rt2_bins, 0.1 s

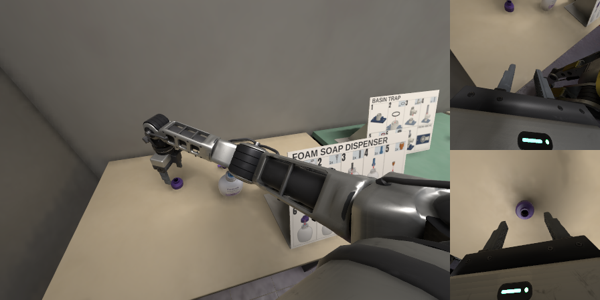R 545 -14 77, 1 0 -100, 76 -65 0, 76. L 247 268 149, 39 -67 -64, -86 -50 0, 39. Base. Head -25 41. Camera 116 -35 526, 68 -32 -66, -42 -91 0

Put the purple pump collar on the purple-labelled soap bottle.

0 128 128 124 127 128 128 79 128 128 128 128 128 128 164 128 128 128 128 128
